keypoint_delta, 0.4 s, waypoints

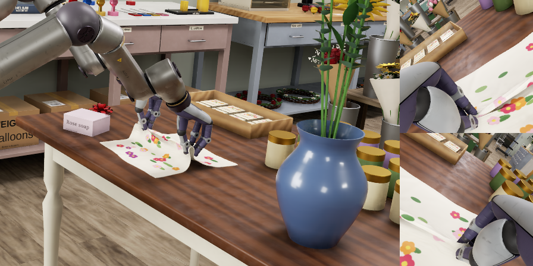R 28 574 1725, -2 100 7, 82 -2 57, 0, tips 16 43 137, 23 56 138, 6 54 137, -12 53 134. L -99 575 1907, 4 100 -6, -82 0 -58, 0, tips 17 -40 137, 23 -54 138, 6 -51 137, -12 -52 134. Camera 626, 3 29 96, 100 -10 0

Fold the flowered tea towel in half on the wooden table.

R459436477500499499500499499t504530486i499481492m500494496r500500500 L460436477495500497502500502t503470487i499518492m500506497r499499500
